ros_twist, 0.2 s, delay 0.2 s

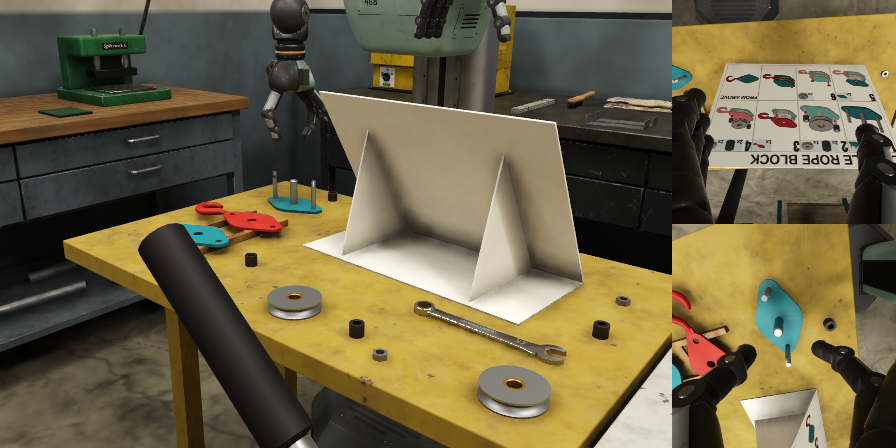R 341 -86 1012, 1 0 -100, -98 17 -1, 49, tips 0 -34 145, 23 103 129, 0 33 147, -23 103 129. L 318 298 1224, 0 0 -100, 9 100 0, 126, tips 0 76 145, 23 -74 147, 0 -74 147, -23 -74 147. Base. Camera 1248 896 1263, -69 -65 -32, -69 73 0

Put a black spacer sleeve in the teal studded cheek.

right_twist: {linear: {x: -0.039, y: -0.010, z: -0.014}, angular: {x: 0.00, y: 0.00, z: 0.26}}
right_gripper: {position: 0.049}
right_thumb: {thumb_x: 0.000, thumb_y: 0.000, thumb_z: 0.000}
right_index: {index_x: 0.000, index_y: 0.000, index_z: 0.000}
right_middle: {middle_x: 0.000, middle_y: 0.000, middle_z: 0.000}
right_ring: {ring_x: 0.000, ring_y: 0.000, ring_z: 0.000}
left_twist: {linear: {x: 0.000, y: 0.000, z: 0.000}, angular: {x: 0.00, y: 0.00, z: 0.00}}
left_gripper: {position: 0.126}
left_thumb: {thumb_x: 0.000, thumb_y: 0.000, thumb_z: 0.000}
left_index: {index_x: 0.000, index_y: 0.000, index_z: 0.000}
left_middle: {middle_x: 0.000, middle_y: 0.000, middle_z: 0.000}
left_ring: {ring_x: 0.000, ring_y: 0.000, ring_z: 0.000}
cmd_vel: {linear: {x: 0.000, y: 0.000}, angular: {z: 0.00}}
